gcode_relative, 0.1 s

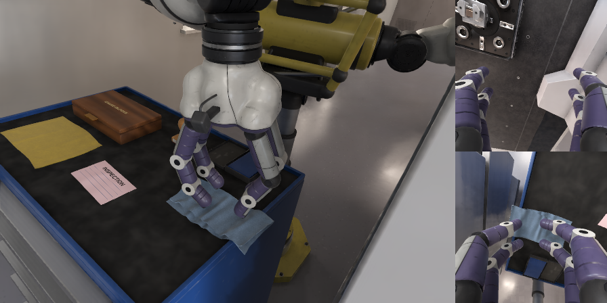R 846 70 62, 0 10 -100, 5 -99 -10, 42, tips 29 -34 235, 29 34 234, -29 34 235, -29 -34 235. L 517 867 134, 0 0 -100, 0 -100 0, 202, tips 29 117 235, 29 -117 234, -29 -117 234, -29 117 234. Camera 1250 206 417, -79 -29 -54, -40 91 10

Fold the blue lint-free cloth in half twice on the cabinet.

T1 G91 G1 X2.2 Y9.3 Z-0.1 A0.2 B0.1 C-3.7 S42.7
